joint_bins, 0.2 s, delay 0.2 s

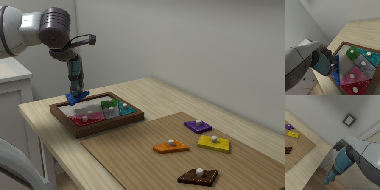R joints 105 79 -31 124 -102 100 -134, 594 -429 289, 0 0 -100, 99 -17 0, 119, tips 21 -13 152, 30 130 154, 6 130 155. L joints 132 62 -89 114 58 -95 91, 753 350 102, 1 -1 -100, -75 -66 0, 6, tips 22 -42 153, 34 -67 154, 9 -70 154. Torso joints 280. Base. Camera 60 -452 476, 74 57 -36, 60 -80 -1

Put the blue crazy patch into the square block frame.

128 128 128 128 128 128 128 255 128 128 128 128 128 128 128 128 128 130 128 123 126 128 129 134 0 128 128 128 128 128 128 128 128 128 128 128 128 128
